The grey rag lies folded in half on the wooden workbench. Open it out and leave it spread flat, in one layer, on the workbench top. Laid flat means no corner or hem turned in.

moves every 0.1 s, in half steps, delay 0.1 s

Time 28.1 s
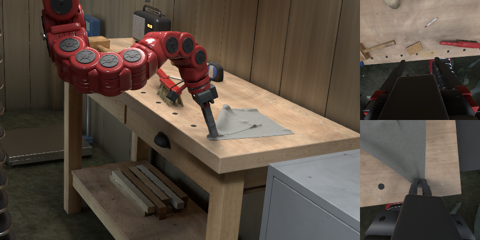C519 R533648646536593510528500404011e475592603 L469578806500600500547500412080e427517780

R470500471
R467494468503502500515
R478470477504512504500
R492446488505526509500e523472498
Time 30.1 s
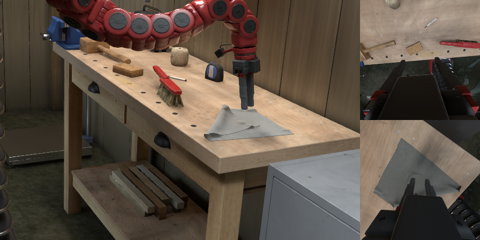C519 R559634669514599494438504422026e503572655 L469578806500600500547500412080e427517780

R531532542492532500500e546446594
R522516526
L499496496
hold
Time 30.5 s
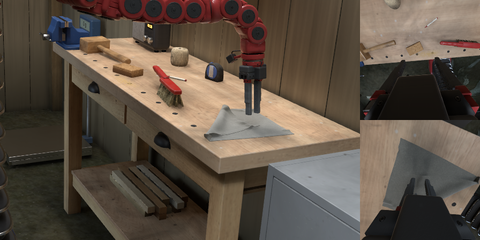C519 R564640677509599488424499435026e509564672 L469578806500600500547500412080e427517780

R500496497
R499498499499500499500 L499496496
R499498499
L499498499
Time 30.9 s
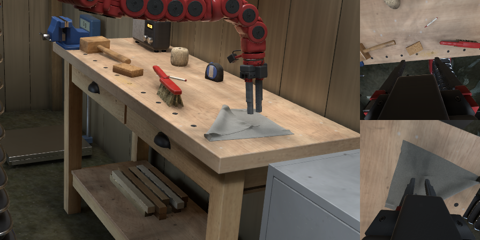C519 R565640677511599487423500436026e509563673 L469578806500600500547500412080e427517780

hold
hold
R492530480
R488558467
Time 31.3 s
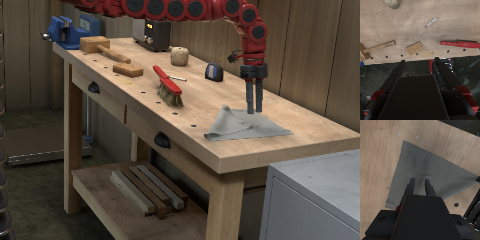C519 R565640677511598487423500436026e509563673 L469578806500600500547500412080e427517780

R487568466
R492554477
R498530489
hold
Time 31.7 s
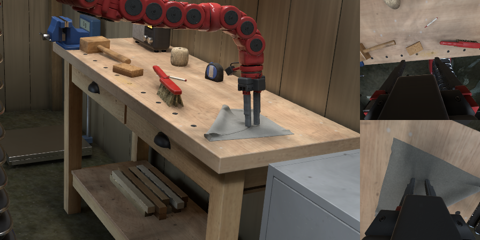C519 R563649673511598486423500436026e509569671 L469578806500600500547500412080e427517780

hold
hold
R494502497500500500490
R494502497500500500490
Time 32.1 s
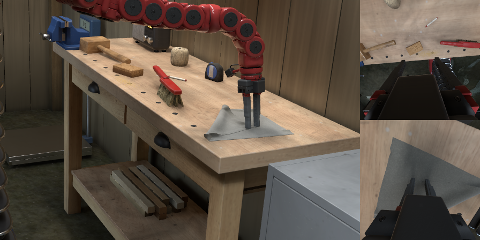C519 R564650673512598487423500436026e509569670 L469578806500600500547500412080e427517780

R494502497500500500490
R496502496500500500491
hold
R497504497500500500497
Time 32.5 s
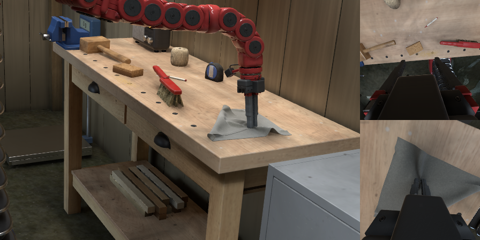C519 R563650673512598487424500436008e508570670 L469578806500600500547500412080e427517780

hold
R497502497501500501504
hold
hold
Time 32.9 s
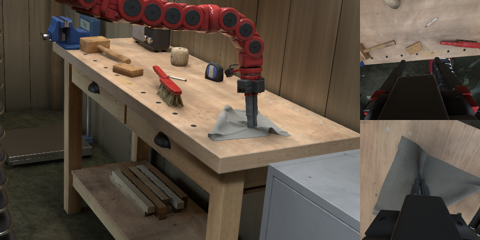C519 R563650673512598487424501435005e508570670 L469578806500600500547500412080e427516780

hold
R499498499500500500500
hold
hold
hold
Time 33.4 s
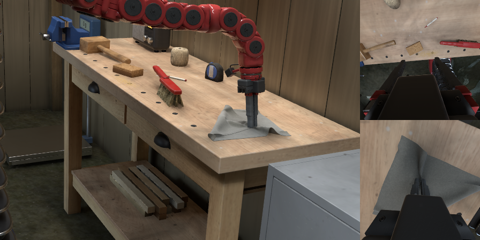C519 R564650673511599487424500435005e509569670 L469578806500600500547500412080e427517780

hold
R497502494
R496504493
hold
R496504493
hold
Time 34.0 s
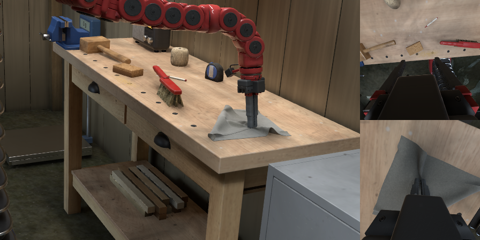C519 R563650673512599487424501435005e508570670 L469578806500600500547500412080e427516780

hold
R497496494
R496484493
R493466496
R490450498
R490456501
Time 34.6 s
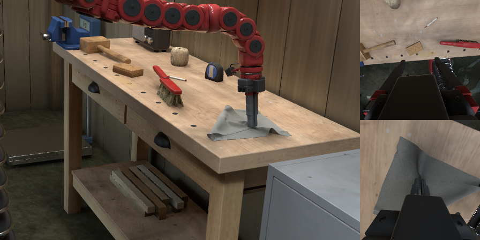C519 R563648672511599487424500436005e508569670 L469578806500600500547500412080e427517780

hold
hold
hold
hold
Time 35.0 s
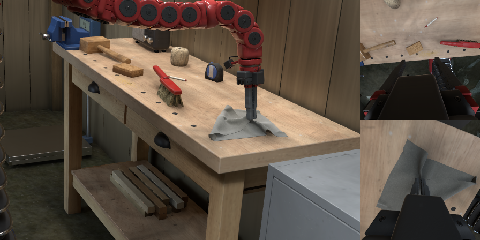C519 R562643673511599487424500435005e506568670 L469578806500600500547500412080e427517780

hold
hold
R504510499
R511522500
R514532503
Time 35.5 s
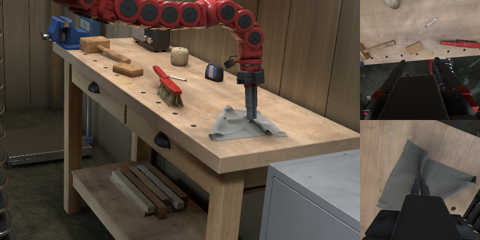C519 R562643673511598487424500435005e506568670 L469578806500600500547500412080e427517780

R511532503500500500525
R508520503
hold
hold
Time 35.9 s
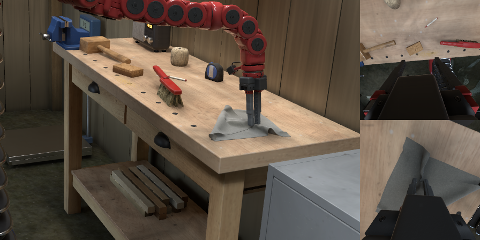C519 R565648674511598487424500436025e510567671 L469578806500600500547500412080e427517780

R499494496
R503466489
R511438482
R511440482
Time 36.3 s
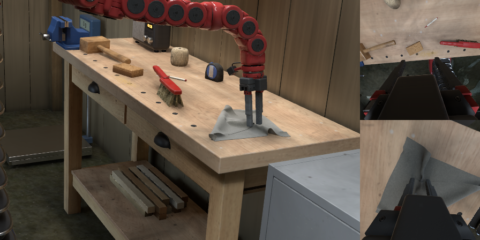C519 R565648674512598487424501435030e510567671 L469578806500600500547500412080e427517780

hold
hold
R499492496
hold
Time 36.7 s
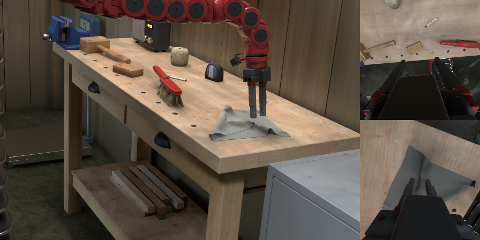C519 R567641672512598487424501435030e511564670 L469578806500600500547500412080e427517780

hold
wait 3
R496498496
hold
hold
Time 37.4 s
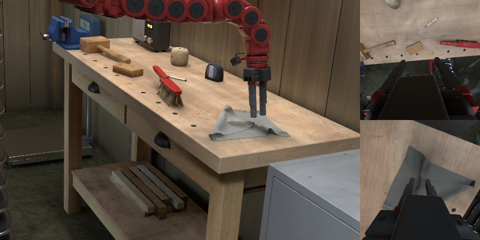C519 R567640672512598487424501435030e511563670 L469578806500600500547500412080e427517780

hold
hold
R503512486494502497510
R508526473489502491500
R513538464485504487500
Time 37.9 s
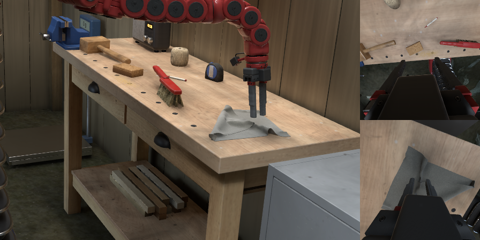C519 R567641671512598487424500436030e510564670 L469578806500600500547500412080e427517780

R514542459484502485500
R511540471
R504540480
R499528490497500497500
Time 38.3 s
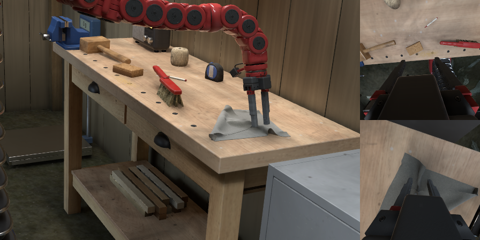C519 R569647666518596479423500437040e509570669 L469578806500600500547500412080e427517780

R499516496499500499511
R503506500
R506506503500500500523
R511506506
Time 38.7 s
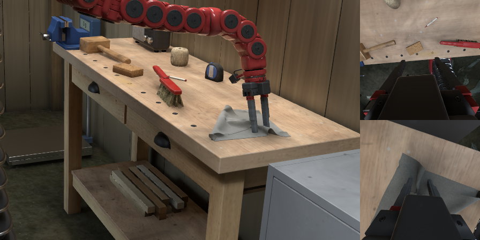C519 R569650665519596477423500437043e509571670 L469578806500600500547500412080e427517780

R510506507500500500517
R511506509
R511506509
R508506506
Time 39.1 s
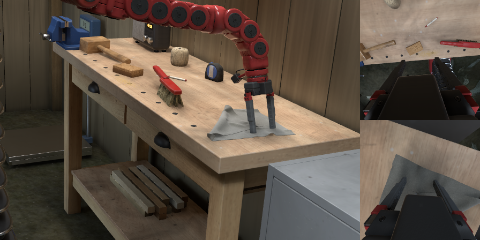C519 R571650667519595477422500437074e512569670 L469578806500600500547500412080e427516780

R504504502
R499492499
R496476501501500501490
R484452521501500501490e481468526
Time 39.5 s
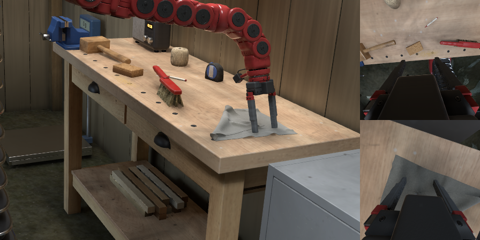C519 R572650668519595477423500437074e514567670 L469578806500600500547500412080e427516780

R472432540501500499472e469456548
R469438540e470462547
R474458527500500500500e482480530
Re495494513
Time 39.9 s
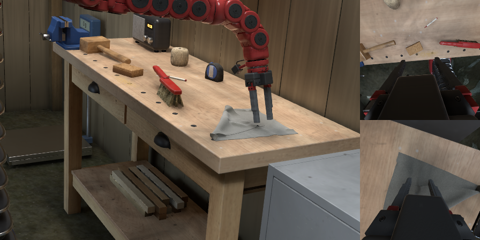C519 R570642672519596478423501437046e511562675 L469578806500600500547500412080e427516780

hold
R496498496
hold
R496498496
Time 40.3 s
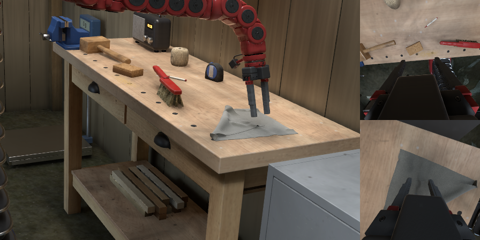C519 R569640674519596478423500437046e509561677 L469578806500600500547500412080e427516780

hold
hold
hold
hold
hold
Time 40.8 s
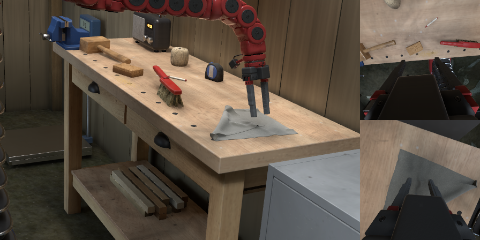C519 R569640674519596477423500437046e509561677 L469578806500600500547500412080e427516780

R487524498510498505532
R480548499517498506500
R480556499517498506500
R489544500
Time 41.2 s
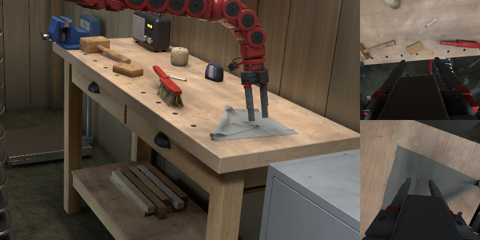C519 R567645674517597482423501436056e510561676 L469578806500600500547500412080e427516780

R493526498507498502500
hold
hold
hold
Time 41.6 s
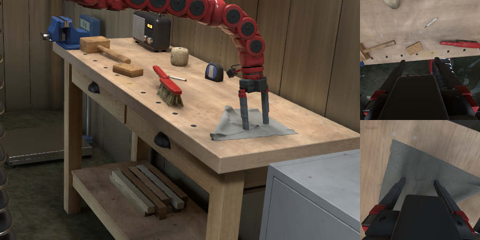C519 R566649674516598486423503436078e511562674 L469578806500600500547500412080e427516780

hold
hold
R502498496494500503500e516518499
R500498497490500507500e521528494
R499498499490500507500
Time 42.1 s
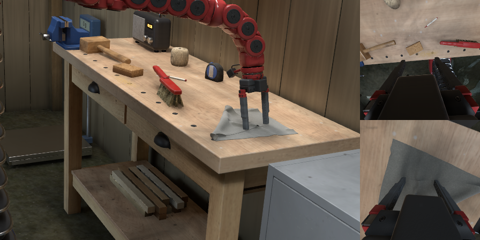C519 R567649674515598485424502436078e511562673 L469578806500600500547500412080e427516780

hold
R494498497
hold
hold
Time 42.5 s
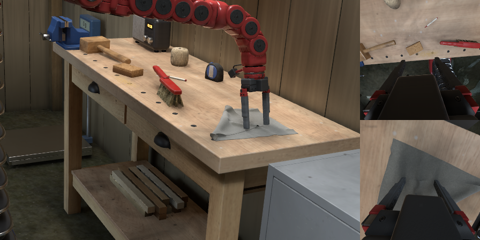C519 R567649674513597481424497436078e513565673 L469578806500600500547500412080e427517780

hold
hold
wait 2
R494496497
hold
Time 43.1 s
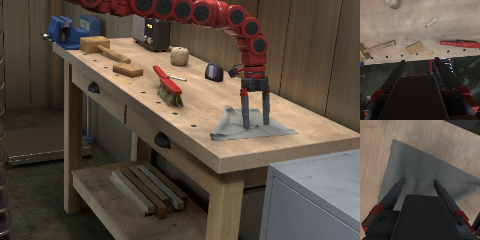C519 R567649674513597481424497436078e513565673 L469578806500600500547500412080e427517780

hold
R496496496
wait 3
R497498497500500500486
hold
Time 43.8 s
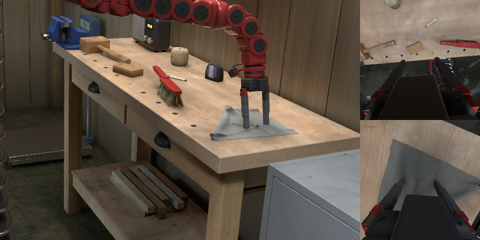C519 R567649674513597481424497436078e513565673 L469578806500600500547500412080e427517780

hold
R494496497
hold
R494496497
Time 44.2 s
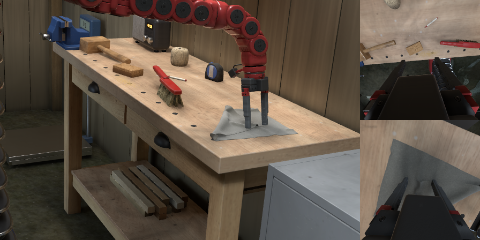C519 R567649674512597481424497436064e513565673 L469578806500600500547500412080e427517780

hold
hold
R497498497500500500486
hold
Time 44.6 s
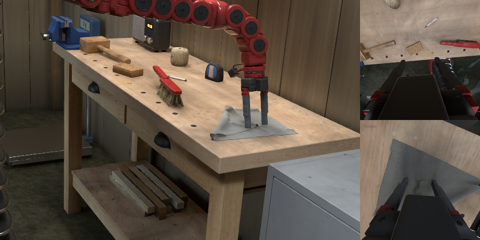C519 R567649674512597481424497436064e513565673 L469578806500600500547500412080e427517780

hold
hold
R496496496
hold
R496496496500500500490
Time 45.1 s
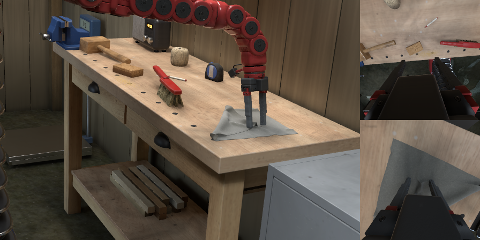C519 R567649674512597481424497436050e513565673 L469578806500600500547500412080e427517780

R496498496500500500490
R496498496500500500493
hold
R496496496501500499503
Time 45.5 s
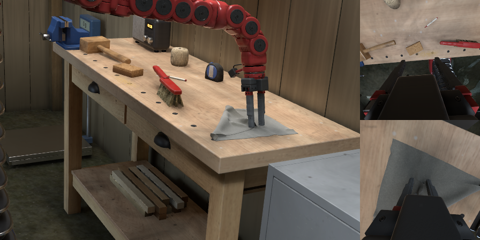C519 R567649674512597481424497436033e513565673 L469578806500600500547500412080e427517780

hold
hold
R496496498500500500500
hold
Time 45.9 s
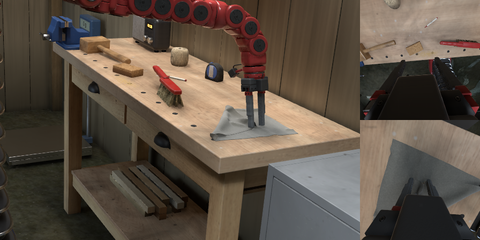C519 R567649674513597481424498436036e513565673 L469578806500600500547500412080e427517780

hold
hold
hold
hold
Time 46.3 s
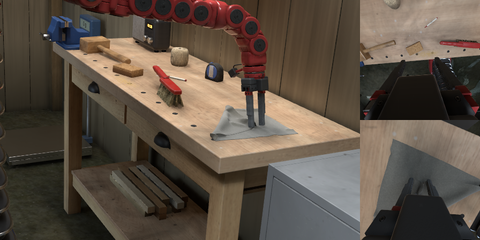C519 R567649674513597481424497436036e513565673 L469578806500600500547500412080e427517780

hold
R490496493
R486494488500500500490
R485492490500500500490
R489492491500500500490
R493494496500500500490
